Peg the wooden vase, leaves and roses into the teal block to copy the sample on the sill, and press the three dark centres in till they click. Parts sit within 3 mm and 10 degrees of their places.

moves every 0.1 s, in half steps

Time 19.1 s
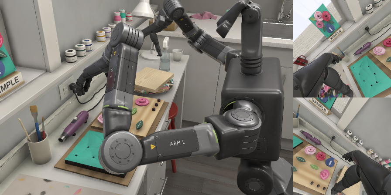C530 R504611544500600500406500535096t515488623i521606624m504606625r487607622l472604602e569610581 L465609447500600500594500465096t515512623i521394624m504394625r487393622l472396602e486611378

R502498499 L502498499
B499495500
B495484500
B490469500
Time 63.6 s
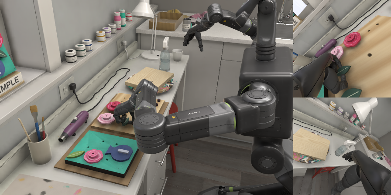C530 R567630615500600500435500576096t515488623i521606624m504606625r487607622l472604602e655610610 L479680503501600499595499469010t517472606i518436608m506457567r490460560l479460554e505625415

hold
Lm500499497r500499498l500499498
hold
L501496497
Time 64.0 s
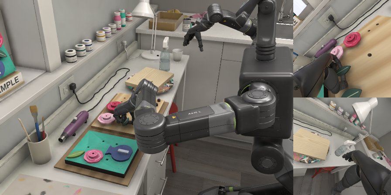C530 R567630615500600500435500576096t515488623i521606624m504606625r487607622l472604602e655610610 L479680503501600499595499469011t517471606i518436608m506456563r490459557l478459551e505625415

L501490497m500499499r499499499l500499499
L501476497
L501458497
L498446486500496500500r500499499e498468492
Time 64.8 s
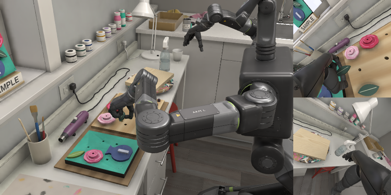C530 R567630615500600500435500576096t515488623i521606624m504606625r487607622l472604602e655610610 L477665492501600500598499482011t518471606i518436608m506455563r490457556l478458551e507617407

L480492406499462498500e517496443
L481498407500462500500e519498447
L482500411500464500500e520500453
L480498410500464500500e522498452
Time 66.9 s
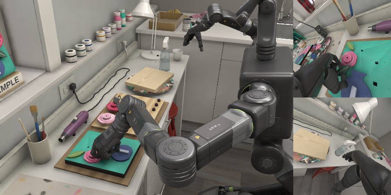C530 R567630615500600500435500576096t515488623i521606624m504606625r487607622l472604602e656610610 L467674445502600507589495545011t518471606i518436608m506455563r490457556l478458551e520620380

L502504499
L502504499
L501504497
L499504498
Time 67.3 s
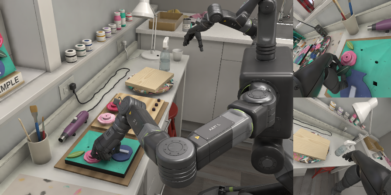C530 R567630615500600500435500576096t515488623i521606624m504606625r487607622l472604602e656610610 L467676445502600507589495545011t518471606i518436608m506455563r490457556l478458551e520620380

L499506498
L502508499
hold
hold
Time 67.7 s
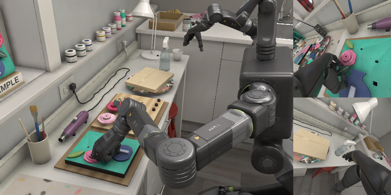C530 R567630615500600500435500576096t515488623i521606624m504606625r487607622l472604602e656610610 L467677445502600507589495545011t518471606i518436608m506455563r490457556l478458551e520621380

hold
L500500500t500496499i501506498
L500502500502498499500t500499500i500501500
Lt500501500i500499500
L502500499500500500500t500502500i500499499
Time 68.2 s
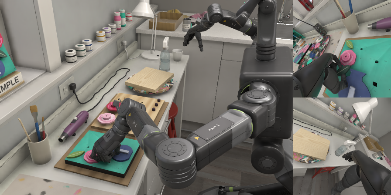C530 R567630615500600500435500576096t515488623i521606624m504606625r487607622l472604602e656610610 L467677445503600507589494546012t518472607i518435608m506455563r490457556l478458551e520621380

Lt500503499i500499499
Lt500503499i500498499
L501494497t499506501i499495500m500501503r500501502l500501502
L501486497t499503500m500502507r500501503l500501503
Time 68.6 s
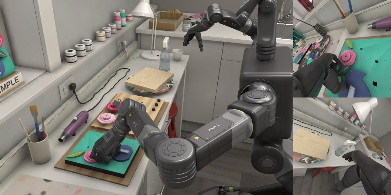C530 R567630615500600500435500576096t515488623i521606624m504606625r487607622l472604602e656610610 L467677445503600507589494546018t518476606i518432607m506455563r490458556l478458551e520621380

L502474499m500502507r500502507l501502506
L504462503500502500500m500500507l500501504
L509448514500506500500m500500505l500500502
L517442532500512500500r500500502l500500502e490476511
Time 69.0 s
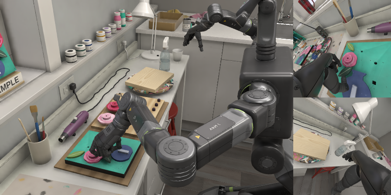C530 R567630615500600500435500576096t515488623i521606624m504606625r487607622l472604602e656610610 L467670446503600507590494544020t517478606i517429608m506457572r490460563l478460556e520619380

L532454558498524501500r500500502e481480525
L543472577496532502500r500500502e476488533
L547486586496536502500r500500502l501500501
L545492587499538503500l501500501
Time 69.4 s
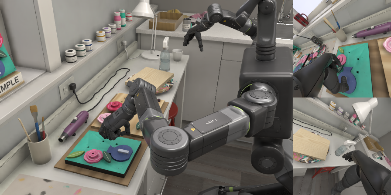C530 R567630615500600500435500576096t515488623i521606624m504606625r487607622l472604602e655610610 L475663461503600505597496525020t517478606i517429608m506457574r490460565l478460558e515616387

L545500582498538501500
L545500582498538501500l500501501
L545498582498538501500e476496551
L547500582498538501500e478494552
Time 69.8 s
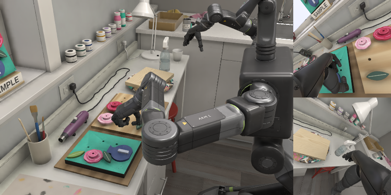C530 R567630615500600500435500576096t515488623i521606624m504606625r487607622l472604602e655610610 L485663479503600502600497497020t517478606i517429608m506457574r490460566l478461559e510617397

L548504583499538503500e479500559
L546514580499534503500e481508558
L536530563498528501500
L521538541500520500500
